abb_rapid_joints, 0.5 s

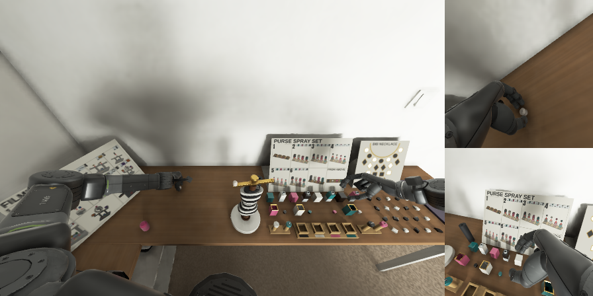R joints 69 62 -88 60 141 -50 -31, 531 -386 963, -14 56 -82, 97 24 0, 41, tips 14 19 124, 24 75 125, 6 74 125, -10 41 66, -22 40 59. L joints 53 57 -94 87 22 -43 89, 473 380 782, -1 0 -100, -94 -34 1, 23, tips 15 -28 124, 24 -66 126, 7 -66 126, -10 -40 66, -21 -39 60. Torso joints 396. Base. Head 15 42. Camera 74 21 1495, 72 20 -66, 26 -97 0
T_ROB_R: MoveAbsJ [68.8,61.6,-87.7,60.0,141.5,-49.6,-31.0], vmax, fine, tool0;
T_ROB_R: g_MoveTo 40.6;
T_ROB_R: Set_thumb [14.2,19.1,123.9];
T_ROB_R: Set_index [23.5,74.8,124.9];
T_ROB_R: Set_middle [6.4,74.5,125.1];
T_ROB_R: Set_ring [-9.7,40.5,65.8];
T_ROB_R: Set_little [-21.7,39.5,59.2];
T_ROB_L: MoveAbsJ [53.3,57.4,-94.4,86.6,22.0,-42.8,89.0], vmax, fine, tool0;
T_ROB_L: g_MoveTo 22.6;
T_ROB_L: Set_thumb [14.6,-28.1,124.5];
T_ROB_L: Set_index [23.8,-65.8,125.8];
T_ROB_L: Set_middle [6.5,-65.8,125.7];
T_ROB_L: Set_ring [-10.1,-40.5,65.7];
T_ROB_L: Set_little [-21.2,-38.9,59.6];
Set_torso [395.8];
Set_base [0.0,0.0,0.0];
Set_head [15.1,41.5];

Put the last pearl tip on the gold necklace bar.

T_ROB_R: MoveAbsJ [68.9,61.5,-87.7,59.9,141.5,-49.6,-31.0], vmax, fine, tool0;
T_ROB_R: g_MoveTo 40.9;
T_ROB_R: Set_thumb [13.7,19.2,123.8];
T_ROB_R: Set_middle [6.4,75.1,125.0];
T_ROB_R: Set_ring [-9.7,40.6,65.4];
T_ROB_R: Set_little [-21.3,39.5,58.6];
T_ROB_L: MoveAbsJ [52.1,56.4,-94.1,84.9,20.7,-41.9,89.9], vmax, fine, tool0;
T_ROB_L: g_MoveTo 22.2;
T_ROB_L: Set_middle [6.6,-65.2,125.7];
T_ROB_L: Set_ring [-10.2,-40.7,65.1];
T_ROB_L: Set_little [-20.9,-38.8,59.6];
Set_base [0.1,-0.1,0.0];
Set_head [15.2,41.5];
